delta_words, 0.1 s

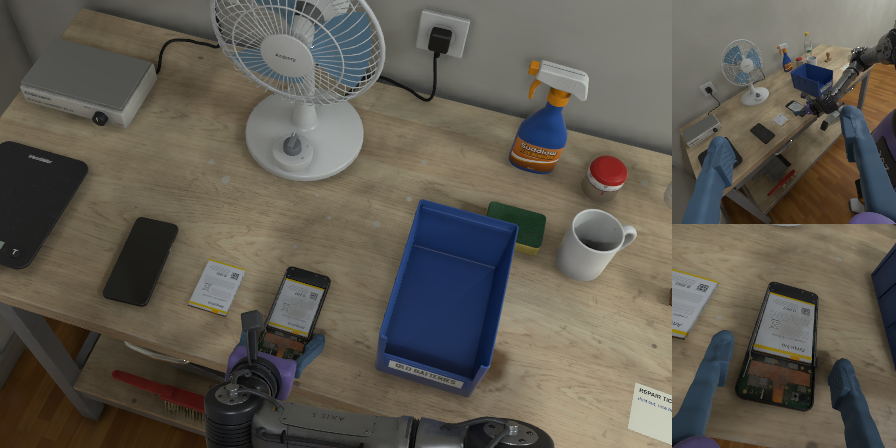R -43 986 443, 24 58 78, 96 0 -29, 90. L -518 522 161, 76 33 56, 60 -4 -80, 100. Camera 1013, 3 84 54, 100 -3 0

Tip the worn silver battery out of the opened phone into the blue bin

R right 3 up 7 away 11 tipaway 0 L right 0
